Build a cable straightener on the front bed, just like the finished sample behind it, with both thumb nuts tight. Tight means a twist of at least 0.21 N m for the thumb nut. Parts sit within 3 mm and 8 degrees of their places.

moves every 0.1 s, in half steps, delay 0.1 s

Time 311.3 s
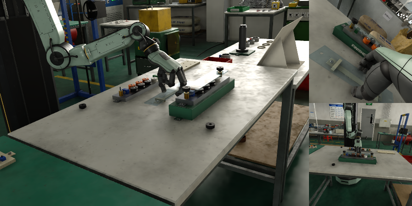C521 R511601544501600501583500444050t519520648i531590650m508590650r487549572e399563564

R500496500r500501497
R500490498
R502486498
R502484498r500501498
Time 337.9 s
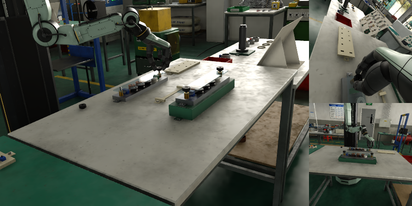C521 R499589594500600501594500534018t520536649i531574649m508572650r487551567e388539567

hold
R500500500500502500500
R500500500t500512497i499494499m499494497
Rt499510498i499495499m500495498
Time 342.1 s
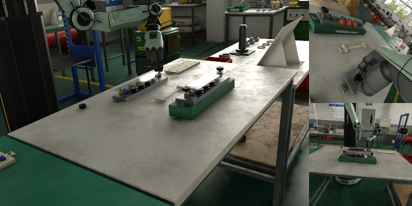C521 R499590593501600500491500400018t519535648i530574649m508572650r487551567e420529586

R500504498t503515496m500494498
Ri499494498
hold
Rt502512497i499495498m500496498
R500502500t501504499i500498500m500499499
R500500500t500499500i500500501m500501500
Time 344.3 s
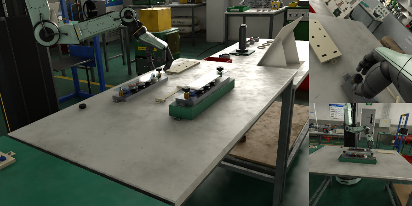C521 R499589594500600500599500485039t519527649i531585650m508586650r487549579e387539568

R500500500502448498500
R498500500500448500500
R500500500500446500500
R500500500502446500500
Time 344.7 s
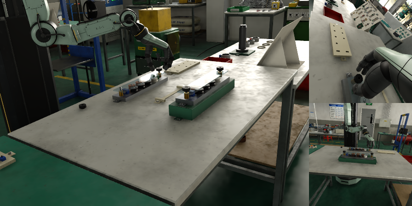C521 R499589594500600500596500527039t519527649i531585650m508586650r487549579e386540567

R500498500502446500500
R500500498500444500500
R500502498500442502500
R502500500500436502500
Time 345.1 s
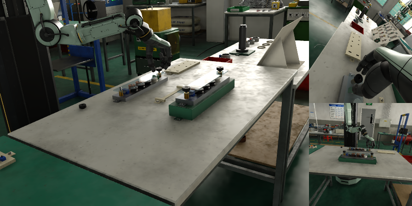C521 R499589594501600501576499565039t519527649i531585650m508586650r487549579e391539566

R502500500500432502500
R500500500500428502500
R500500500500426502500
R500500500498426502500
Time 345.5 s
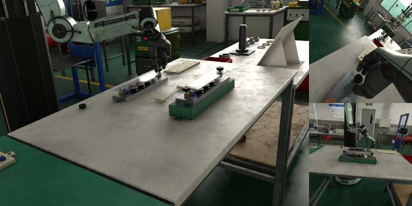C521 R498589594500600501532499595039t519527649i531585650m508586650r487549579e405536565

R500500500498426502500
R500500500500426502500
R500498500500426502500
R500498500498438502500
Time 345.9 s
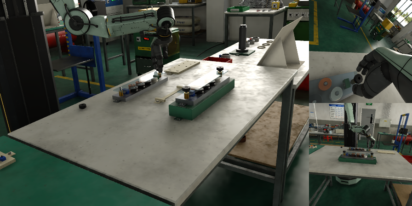C521 R498590594500600501476499597039t519527649i531585650m508586650r487549579e423530565

R500498498498454502500
R498500500498474502500
hold
hold
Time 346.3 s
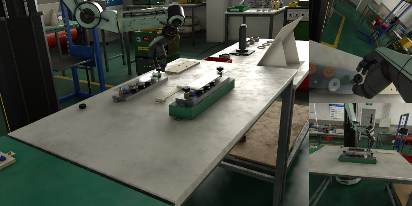C521 R498589594500600500449500586039t519527649i531585650m508586650r487549579e433524567

R500498498500500500500t500501500i500499500
Rt500504500i500495500m500496500
Rt500505500
Ri500495500m500496500
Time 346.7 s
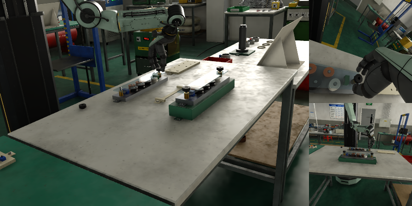C521 R498589594500600500448500586035t519529649i531582650m508584650r487549579e433524567

R500500500t500504500i500495500m500496500
Rt500504500i500495500m500496500
Rt500504500i500495500m500496500
Rt500499500i500494500m500496500
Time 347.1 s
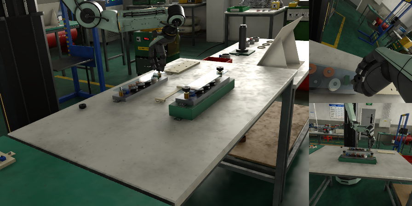C521 R498589594500600500449500586025t519534649i531576650m508579650r487549579e433524567

Rt500499500i500494500m500496500
Ri500500499m500496501
Rm500496500
Rm500495500
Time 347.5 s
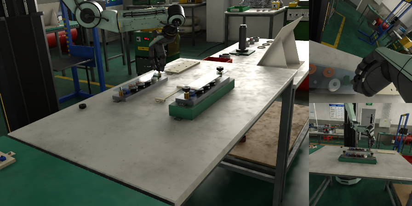C521 R498589594499600500449500586022t519532649i531574650m508574650r487549579e433524567

Rt500502499i499499500m500499499
Rt501507499i499497500m500497499r500500499
Rt501511498i499495499m500495498r500500496
Rt501511498i499495499m500494498
R500500500500508500500t501511497i499494498r500500496
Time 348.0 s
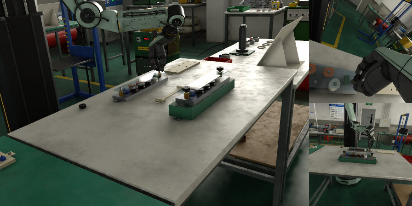C521 R498589594500600500449500586019t519535649i530574650m508573650r487549577e433524567

R500502500500520500500m500494497r500500497
R500500500500530500500r500500497
R500500500500534500500t501511497r500501497
R500500500500536500500t501511498r500501497
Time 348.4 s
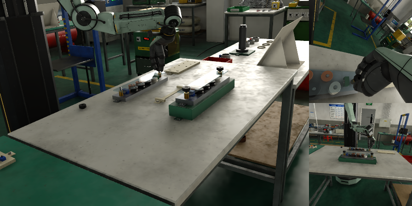C521 R498589594499600500464500593019t519535648i530574650m508573650r487549573e430526566

R500500500500536500500r500501497
R500500500500536498500r500501497
R500502498500538498500m500494498
R500502500500536500500r500501498
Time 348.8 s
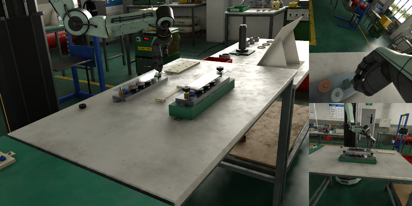C521 R498589594500600500492500600019t519535649i530574650m508573650r487550569e422530565

R500502500500536500500t501512497r500501499
R500502500500536500500t501514496i499493498m499493497
R500502500500536500500t502515496i499492498m499492497
R500502500502536498500t501514496i499493498m499493497
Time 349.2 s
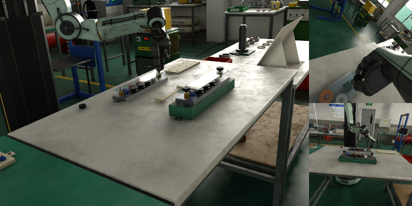C521 R499589594499600500520500598019t519535649i530574650m508573650r487551568e413534565

R500500500502536498500
R500500500500536500500t502515496i499492498m500493497
R500502500500536500500t501511497i499494498m500495498
R500500500500536498500
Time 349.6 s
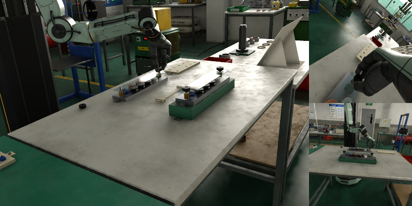C521 R499589594499600501547500588018t519535649i531573650m508572650r487551567e405537565

R500500500500536498500
R500502498500536500500
R500502500500538500500
R500502500498536500500
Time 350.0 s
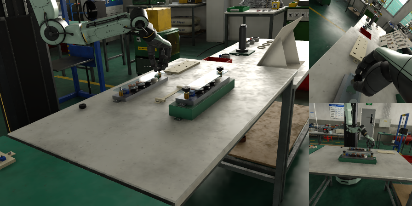C521 R499589594499600501570500572019t519535648i531573650m508572650r487551568e397538566

R500502498500536500500t502513497m500494498
R500502500500536498500t502515496i499493498m500493497
R498502500500536498500
R498502500500536500500
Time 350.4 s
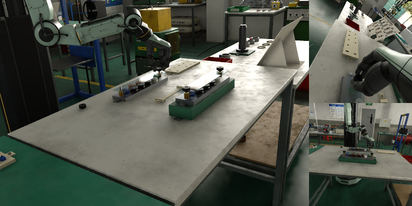C521 R499589594500600501587499549018t519535648i531573650m508572650r487551568e390539566

R500502500500536500500
R500502500498536500500
R500502500498536500500
R500502500500536500500
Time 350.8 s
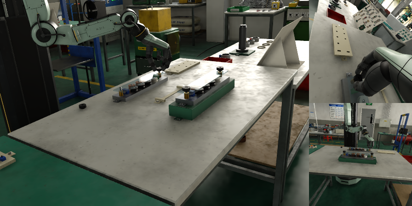C521 R499589594500600501597500523018t519535648i531573650m508572650r487551568e386540567

R500502500500536500500
R500502500500536500500
R500502500500536500500
R500502500500538500500
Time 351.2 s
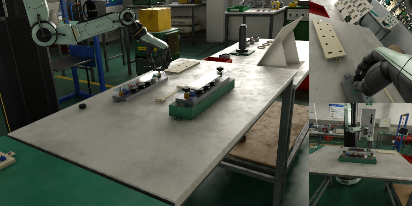C521 R499590594501600501600500494018t519535648i531573650m508572649r487551568e385540567

R500502500498538500500
R500502500498536500500
R500502500500536500500
R500502500500536502500
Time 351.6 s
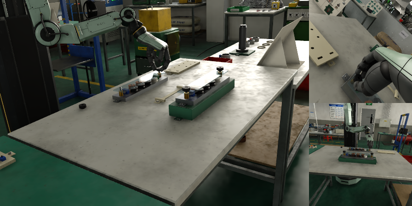C521 R499590594501600501594499466018t519535648i531573650m508572649r487551568e388539569

R500502500500536502500
R500502500500536500500
R500500500500536500500
R500502502500536502500
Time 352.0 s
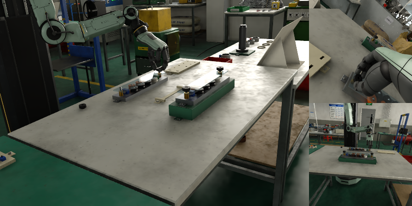C521 R499590593502600501581499441018t519535648i531573650m508572649r487551568e392539571

R500502500500536502500
R500502500498536502500
R500502500498536502500
R502502500500536500500t503515496i499492497m499494498
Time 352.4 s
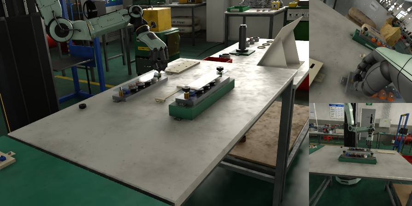C521 R499590593501600500561500421018t519535648i531573650m508572649r487551568e399537575

R502502500500536500500
R502502500500536502500
R502502500500536502500
R502502500500536502500
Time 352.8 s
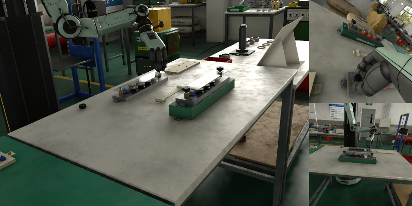C521 R499590593501600500536500407018t519535648i531573649m507571649r487551568e406535580

R500502500500536500500
R500502500500536500500
R502502500500536502500
R502502500500534502500
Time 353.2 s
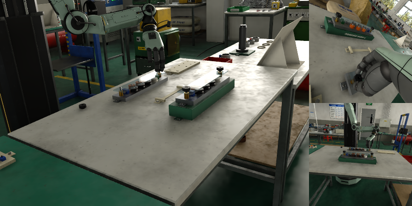C521 R499590593502600500509500400018t519535648i531573649m507571649r487551568e413532584

R502502500500528500500t503516496i498492498m500495499
R502502498500516500500
hold
hold
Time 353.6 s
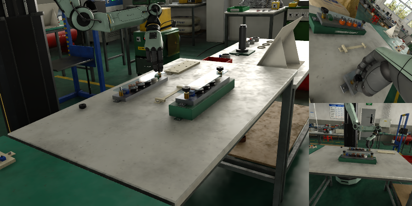C521 R499590593502600499491499400018t519535648i531573650m507571650r487551568e419529586

R502502500t502514496i499493498m500496498
Rt501506499i500497499m500498499
R504502500t500499500i500501500m500501500
R504502500502496500500
R504502502502482500500t500499500m500501500
R502502502500464500500i500501500m500501500
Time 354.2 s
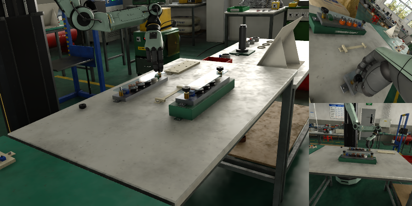C521 R499590593501600500492500400021t519533649i531574650m507572650r487551568e420529586

R500500500500444500500t500498500i500502500m500502500
R500500500500426500500t500495500i500507500m500507500r500499502
R498500500500420500500t501492500i500510500m500515499r500499506
R498500500500420498500t501494500m501513499r500497508
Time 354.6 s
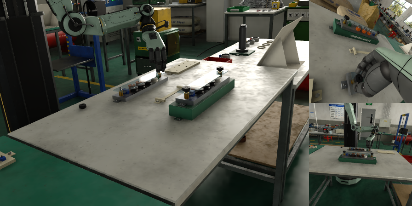C521 R500590593500600500533500406026t519531649i531577650m507576650r487551568e409534581

R500500500502422498500t501498500m501506500r500498508
R500500500502426498500m501500500r500499506
R498500498500430498500t500501500m500498500
R498502500500434498500r500500502
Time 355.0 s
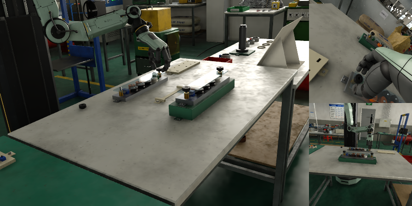C521 R500590594500600500581500441041t520526649i531585650m508587650r487548577e394538572

R500502500502438498500
R500500498502444500500
R500500498502446500500
R500500500502446498500
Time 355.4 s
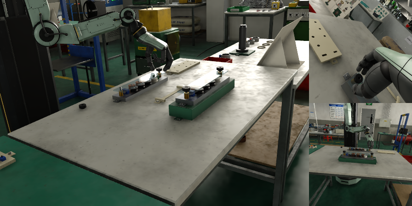C521 R499590594500600500599500485040t520527649i531585650m508586649r487548579e387540568

R500500500502448500500
R500502500502448500500
R500502498500448500500
R500500498500448500500
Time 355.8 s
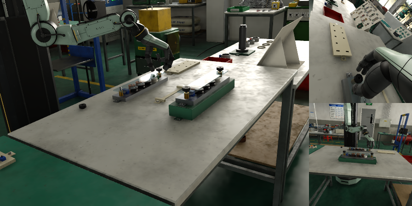C521 R499590594500600501596500526040t520527649i531585650m508586649r487548579e386540567

R502500500502446500500
R500500500500444502500
R500500498500438502500
R500500498500434500500
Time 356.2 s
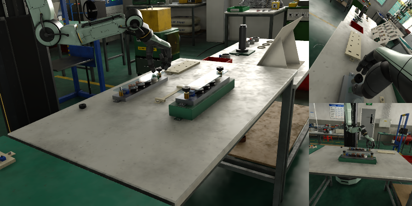C521 R499590594500600500577500564040t520527649i531585650m508586649r487548579e393539566

R500500500500428500500
R500500500500422502500
R502498498500420502500
R500500500498420502500
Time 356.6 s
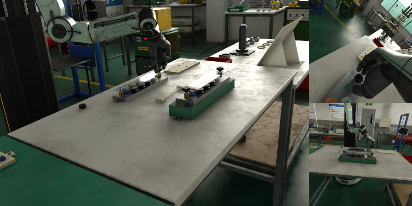C521 R498590594501600500532499595040t520527649i531585650m508586649r487548579e407536565

R500500500498420502500
R500498500498420502500
R500498500498432504500
R500498500498450504500
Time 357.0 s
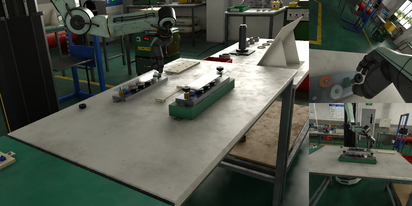C521 R498590594501600500471500596040t520527649i531585650m508586649r487548579e426528565

R498498500498472502500
R498500500
hold
hold
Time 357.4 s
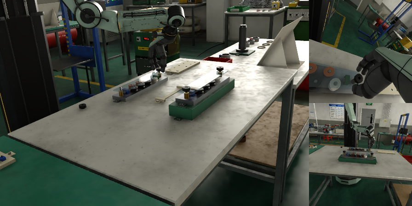C521 R498590594500600500448500586040t520527649i531585650m508586649r487548579e433524567

Rt500503500i500498500m500498500
R500500500t500505500i500496500m500496500
Ri500496500m500496500
Rt500504500i500496500m500496500
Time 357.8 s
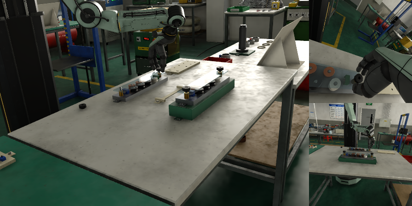C521 R498590594499600500449500586034t520530649i531583650m508583649r487548579e433524567

Rt500504500i500496500m500496500
Rt500504500i500496500m500496500
Rt500504500i500496500m500496500
Rt500499500i500496500m500496500
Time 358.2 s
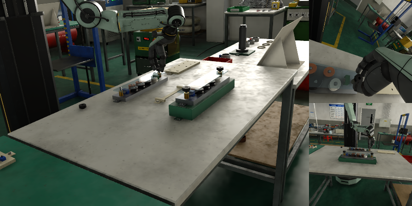C521 R498590594499600500449500586025t520534649i531578650m508578649r487548579e433524567

Ri500495500m500496500
Ri500495500m500496500
Ri500498500m500501500
Rt500505499m500499499
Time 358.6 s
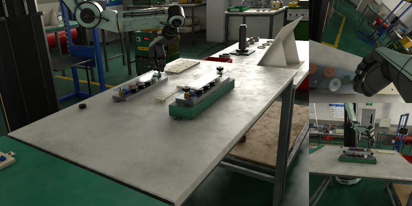C521 R498590594499600500449500586022t520532649i531573650m508575650r487548579e433524567

Rt500511498i499497499m500497499r500500497
Rm500496499r500500496
Ri499495498m500496499
Rm500495498r500500497
R500500500500504500500t500509498r500500497
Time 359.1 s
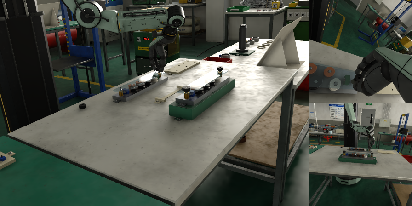C521 R498590594499600500449500586019t520535649i531573650m508575650r487548576e433524567

R500500500500518500500r500500497
R500500500500534500500r500501497
R500500500500550500500t501510498i499495499r500501497
R500500500500560500500r500501497
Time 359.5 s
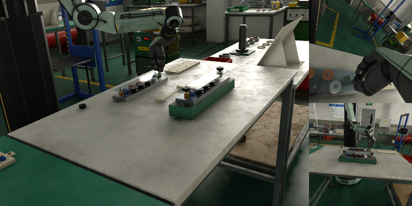C521 R498590594499600500461500592019t519535649i531573650m509574649r487549572e430526566

R502500500502564498500t501511497m499494498r500501497
R502500500502564498500t502512497i499494498
R500500500500564498500r500501498
R500500500500564500500m500493498r500502499
